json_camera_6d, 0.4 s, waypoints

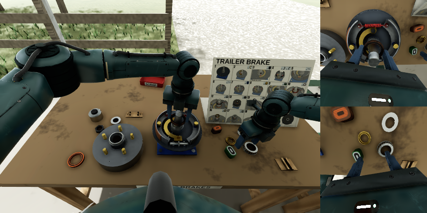R 331 140 545, 0 72 70, 97 -18 18, 64. L 68 38 529, 0 72 70, 97 18 -19, 56. Base. Head 0 44. Camera 1338, 0 -72 -70
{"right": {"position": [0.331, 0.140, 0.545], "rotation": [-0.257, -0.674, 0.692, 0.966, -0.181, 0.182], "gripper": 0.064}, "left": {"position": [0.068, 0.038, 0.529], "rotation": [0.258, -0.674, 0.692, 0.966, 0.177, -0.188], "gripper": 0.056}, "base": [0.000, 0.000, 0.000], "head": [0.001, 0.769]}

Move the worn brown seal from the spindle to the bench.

{"right": {"position": [0.280, 0.137, 0.526], "rotation": [-0.256, -0.672, 0.694, 0.967, -0.180, 0.183], "gripper": 0.064}, "left": {"position": [0.064, -0.022, 0.471], "rotation": [0.259, -0.673, 0.693, 0.966, 0.178, -0.188], "gripper": 0.046}, "base": [0.000, 0.000, 0.000], "head": [0.001, 0.769]}
